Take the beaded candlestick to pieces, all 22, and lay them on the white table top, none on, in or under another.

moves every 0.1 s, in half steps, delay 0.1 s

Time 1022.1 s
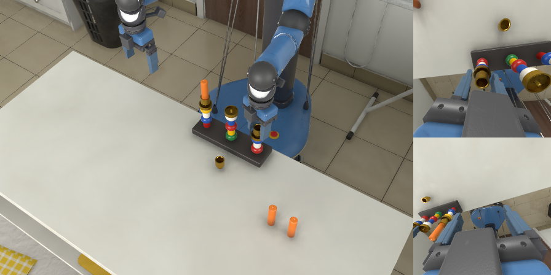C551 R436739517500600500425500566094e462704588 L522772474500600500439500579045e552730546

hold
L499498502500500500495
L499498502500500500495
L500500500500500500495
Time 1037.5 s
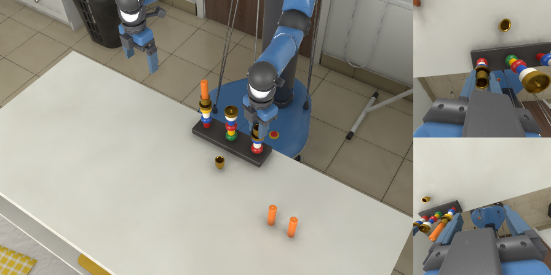C551 R436739517500600500425500566094e462704588 L522772474499600500430499571029e552730546

L502498501500424500500
L500498500500422500500
L499498502500424500500
L500498500500424500500
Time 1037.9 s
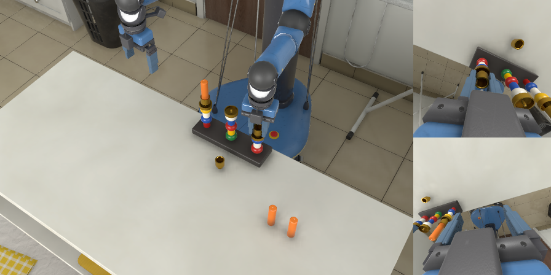C551 R436739517500600500425500566094e462704588 L522772474499600500402499520029e552730547

L502498501500422500500
L502498501500422500500
L501498503500424500500
L499498502500424500500
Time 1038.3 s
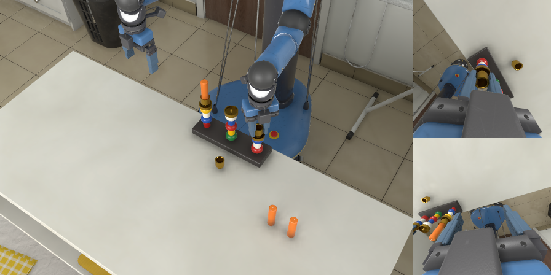C551 R436739516500600500425500566094e462704588 L522772474499600500408499461029e552731547

L499498502500422500500
L501498503500422500500
L502498501500424500500
L501498503500424500500
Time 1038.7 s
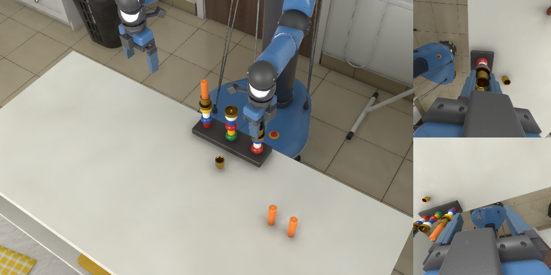C551 R436739516500600500425500566094e462704588 L522772474500600499446499416029e552731547

L499498502500422500500
L499498502500422500500
L500498500500424500500
L500498500500424500500
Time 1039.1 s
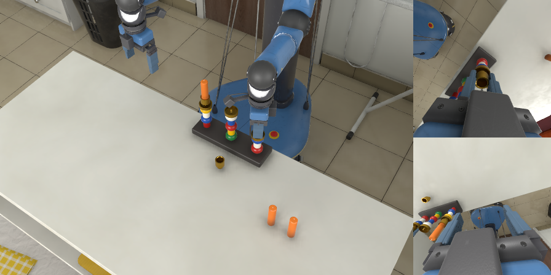C551 R436739516500600500425500566094e462704588 L522772474500600499503499400029e552731547

L500498500500422500500
L499498502500422500500
L499498502500432500500
L499498502500460500500
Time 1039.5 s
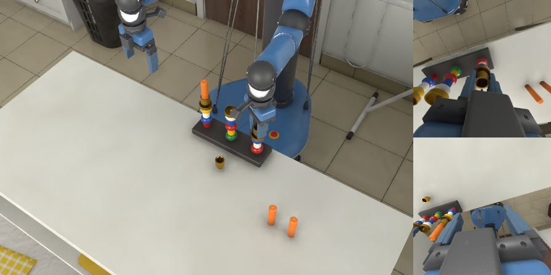C551 R436739516500600500425500566094e462704588 L522772474501600500559499419029e552730547

hold
L500498500500498500500
hold
hold
hold
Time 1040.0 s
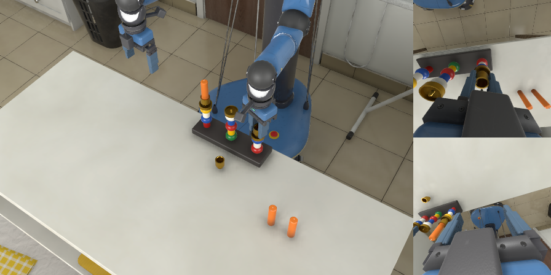C551 R436739516500600500425500566094e462704588 L522772474501600500561499421029e552730547

hold
L500496500
hold
L500500500
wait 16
L500500500500500500516
hold
hold
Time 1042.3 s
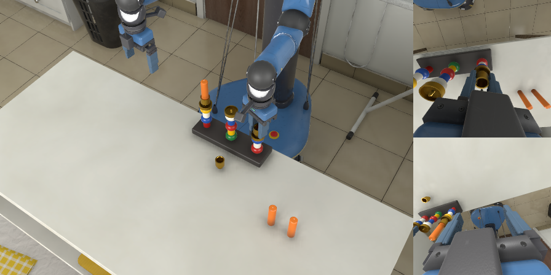C551 R436739517500600500425500566094e462704588 L522772474501600500561499421029e552730547

hold
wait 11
L500498500
hold
hold
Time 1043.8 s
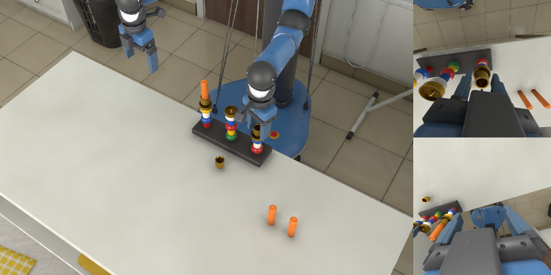C551 R436739517500600500425500566094e462704588 L522772474501600500561499421045e552730547

L499498502
L499496502
hold
hold
hold
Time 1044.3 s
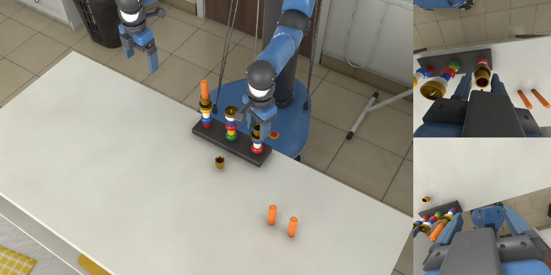C551 R436739517500600500425500566094e462704588 L522772475501600500561499421045e552730547

L500500500500514500500
L502500501500538500500
L502500501500554500500
L500500500500560500500
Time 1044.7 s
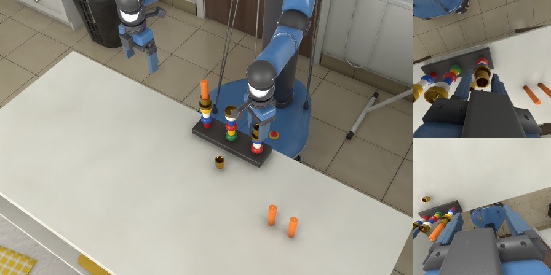C551 R436739517500600500425500566094e462704588 L522772475500600500539499408045e552730547

L500500500500560500500
L500498500500560500500
L500498500500560500500
L500500500500560500500
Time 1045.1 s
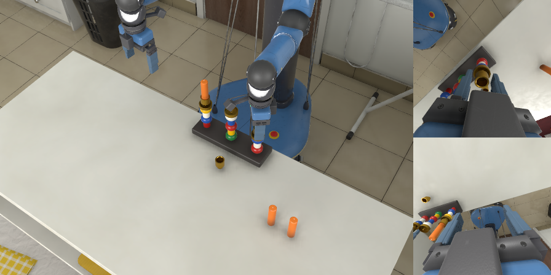C551 R436739517500600500425500566094e462704588 L522772474500600499494499400045e552730547

L500500500500560500500
L502500501500558500500
L502498501500560500500
L500498500500560500500
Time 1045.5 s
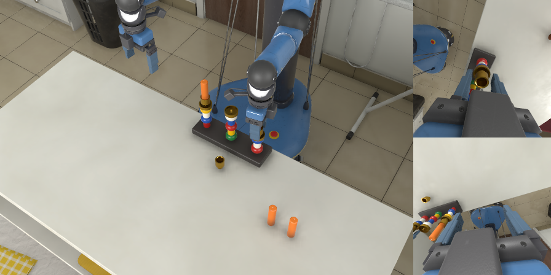C551 R436739517500600500425500566094e462704588 L522772474500600499449499414045e552731547

L500500500500560500500
L500500500500560500500
L501500503500558500500
L501500503500558500500
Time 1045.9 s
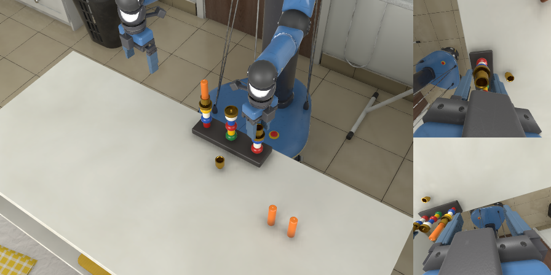C551 R436739517500600500425500566094e462704588 L522772474500600499416499445045e552731547

L500500500500560500500
L500498500500560500500
L500498500500560500500
L500500500500560500500
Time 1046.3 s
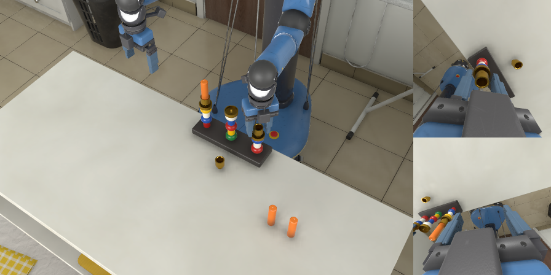C551 R436739517500600500425500566094e462704588 L522772474499600499401499489045e552731547

L500500500500560500500
L500498500500560500500
L500498500500560500500
L500500500500558500500
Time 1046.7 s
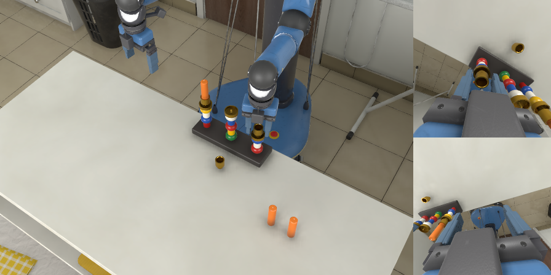C551 R436739517500600500425500566094e462704588 L522772474499600500406499535045e552730547

L502500501500558500500
L501498503500560500500
L499498502500560500500
L500500500500546500500
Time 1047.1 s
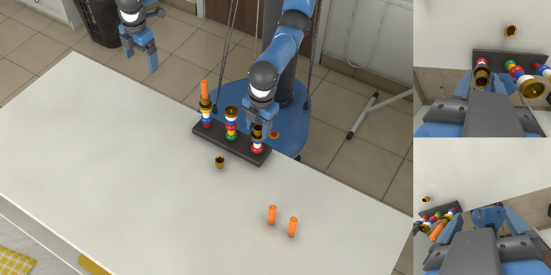C551 R436739517500600500425500566094e462704588 L522772474499600500432499573045e552730546

hold
L502498501500504500500
hold
L500500500
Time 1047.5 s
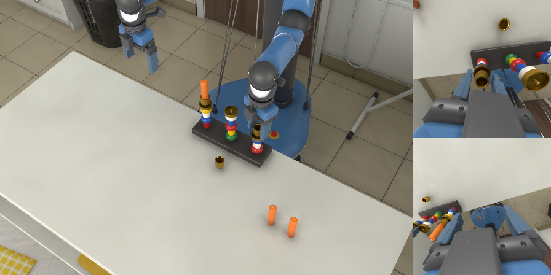C551 R436739517500600500425500566094e462704588 L522772474499600501439499579045e552730546

hold
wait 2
L500498500498500499495
hold
hold
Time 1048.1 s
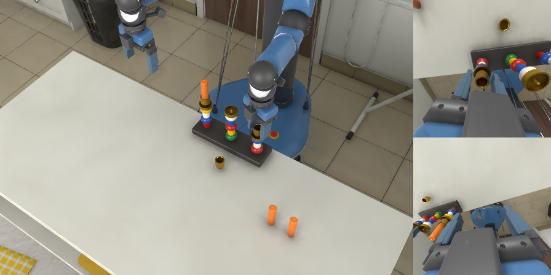C551 R436739517500600500425500566094e462704588 L522771474499600500439500579045e552730546

hold
L499500502502500501495
hold
L500500500500500500495
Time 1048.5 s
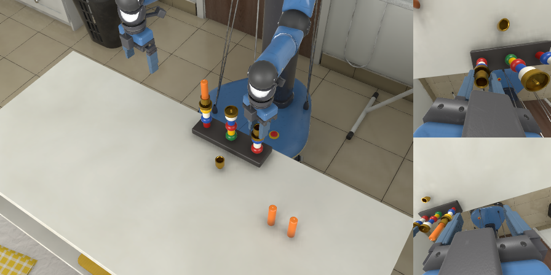C551 R436739517500600500425500566094e462704588 L522772474499600501439499579036e552730546

hold
L502500501500500500495
hold
hold
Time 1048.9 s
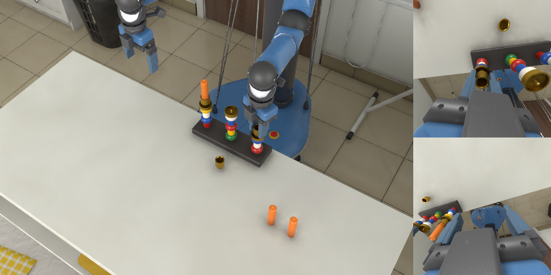C551 R436739517500600500425500566094e462704588 L522772474499600500439499579029e552730546

hold
L500498500500500500495
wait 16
L502498501500482500500
L502498501500450500500
L500498500500430500500
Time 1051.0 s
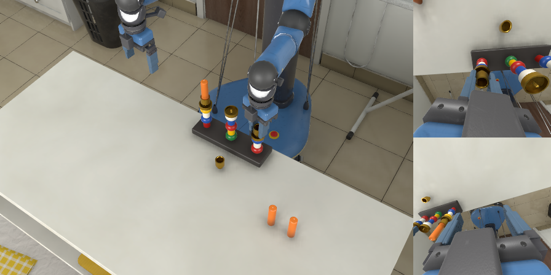C551 R436739517500600500425500566094e462704588 L522772474499600500426499567029e552730546

L500498500500424500500
L500498500500422500500
L502498501500422500500
L502498501500424500500
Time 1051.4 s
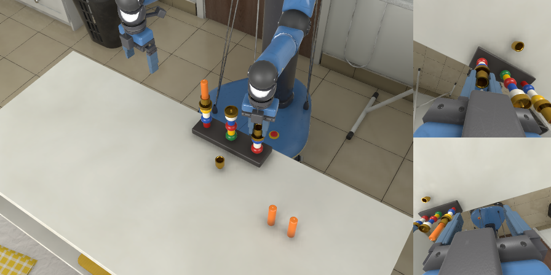C551 R436739517500600500425500566094e462704588 L522772474499600500401499514029e552730547

L502498501500424500500
L502498501500422500500
L500498500500422500500
L499498502500424500500
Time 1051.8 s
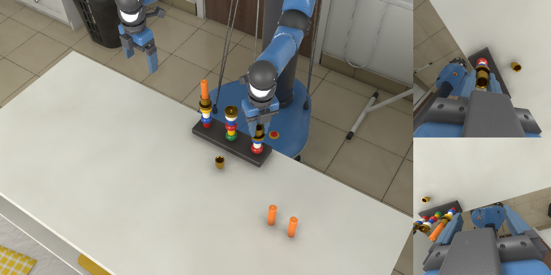C551 R436739517500600500425500566094e462704588 L522772474500600499410499455029e552731547

L499498502500424500500
L502498501500422500500
L502498501500422500500
L502498501500422500500
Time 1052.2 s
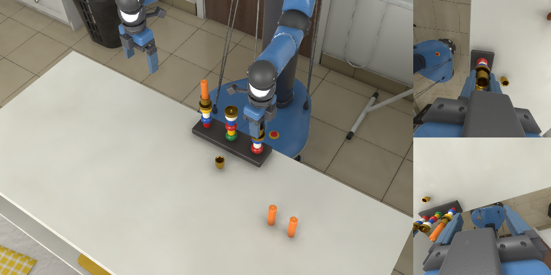C551 R436739517500600500425500566094e462704588 L522772474500600499451499413029e552731547

L499498502500424500500
L499498502500424500500
L499498502500422500500
L500498500500422500500
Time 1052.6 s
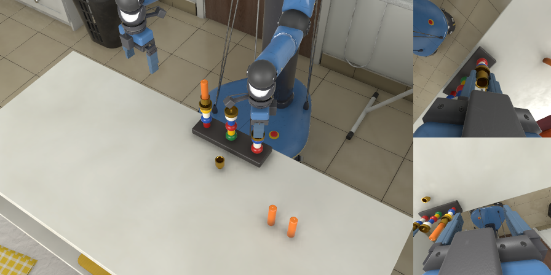C551 R436739516500600500425500566094e462704588 L522772474500600499509499400029e552731547

L500498500500424500500
L500498500500424500500
L500498500500440500500
L500498500500472500500
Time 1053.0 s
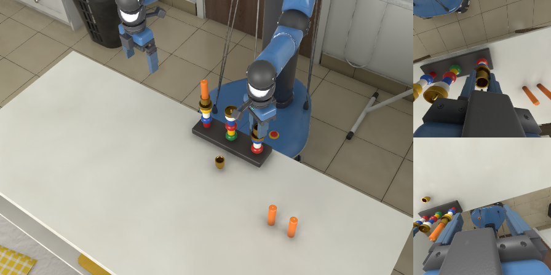C551 R436739517500600500425500566094e462704588 L522772474501600500559499419029e552730547

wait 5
L500496500
hold
L500500500
hold
hold
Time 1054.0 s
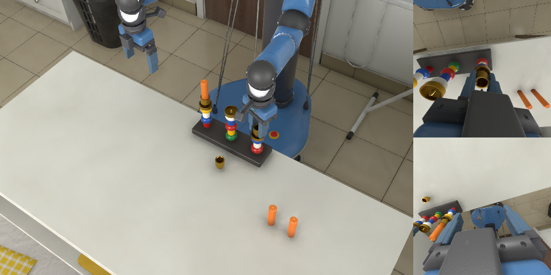C551 R436739517500600500425500566094e462704588 L522772474501600500561499421029e552730547

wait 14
L500500500500500500516
hold
hold
hold
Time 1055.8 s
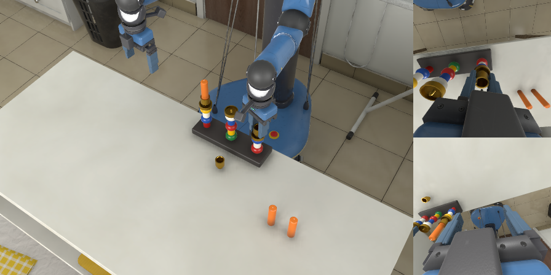C551 R436739517500600500425500566094e462704588 L522772474501600500561499421036e552730547

hold
hold
hold
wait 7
L500498500500514500500
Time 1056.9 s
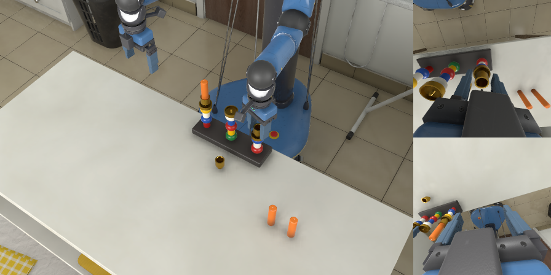C551 R436739517500600500425500566094e462704588 L522772474501600500560499420045e552730547

L500498500500538500500
L500500500500554500500
L502500501500560500500
L502500501500560500500
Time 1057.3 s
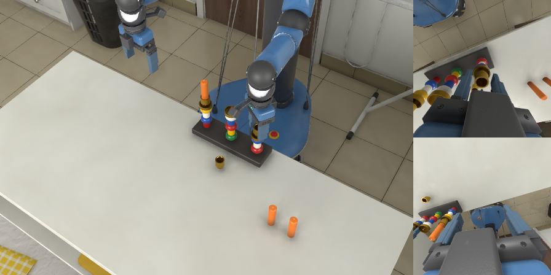C551 R436739517500600500425500566094e462704588 L522772474501600500528499404045e552730547

L500500500500560500500
L499500502500560500500
L499498502500560500500
L500498500500560500500
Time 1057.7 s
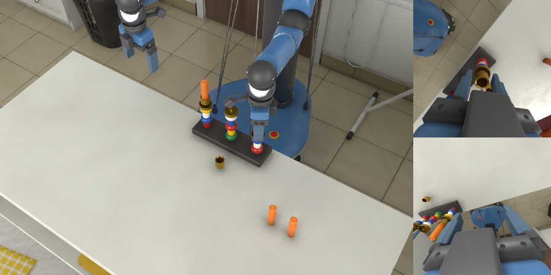C551 R436739517500600500425500566094e462704588 L522772474500600499476499403045e552731547

L500500500500560500500
L500500500500560500500
L501500503500558500500
L501498503500558500500
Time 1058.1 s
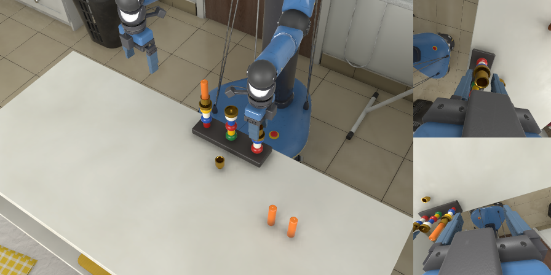C551 R436739517500600500425500566094e462704588 L522772474500600499440499420045e552731547

L500498500500560500500
L500500500500560500500
L500500500500560500500
L500500500500560500500
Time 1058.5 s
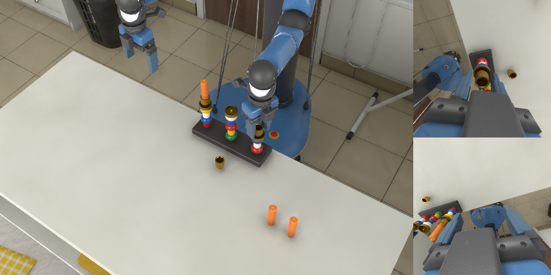C551 R436739517500600500425500566094e462704588 L522772475500600499410499456045e552731547

L500498500500560500500
L500498500500560500500
L500500500500560500500
L500500500500558500500
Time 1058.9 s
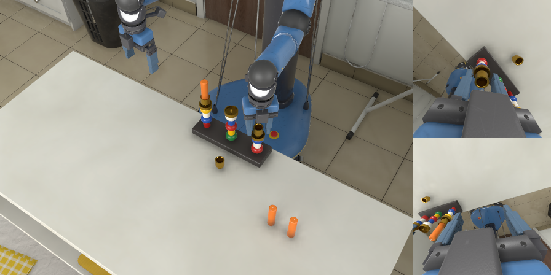C551 R436739517500600500425500566094e462704588 L522772474499600499400499501045e552731547

L500500500500558500500
L500500500500560500500
L500498500500560500500
L500498500500560500500
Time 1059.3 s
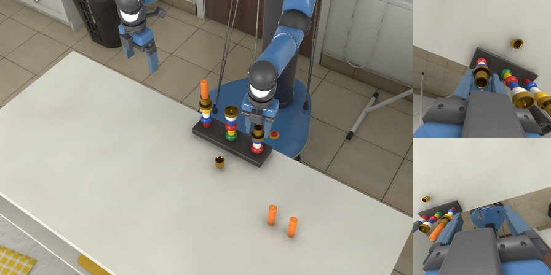C551 R436739517500600500425500566094e462704588 L522772474499600500411499546045e552730547

L502500501500560500500
L502500501500558500500
L501498503500544500500
L499498502500522500500
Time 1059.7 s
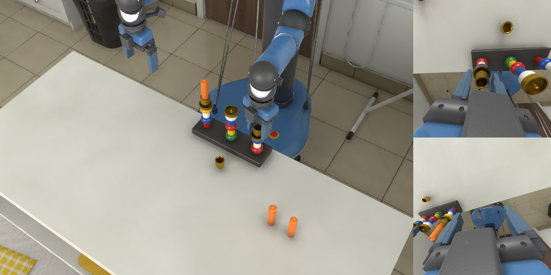C551 R436739517500600500425500566094e462704588 L522772474499600501437499578045e552730546

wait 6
L500500500500500500495
hold
hold
hold
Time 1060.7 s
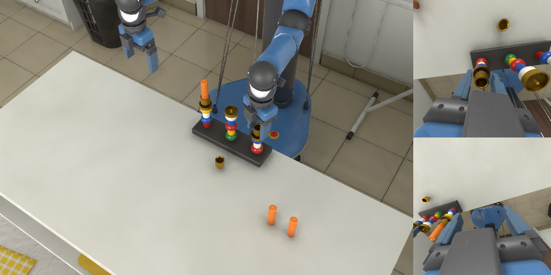C551 R436739517500600500425500566094e462704588 L522772474499600501439499579041e552730546

hold
L502498501498500499495
hold
L500500500500500500495
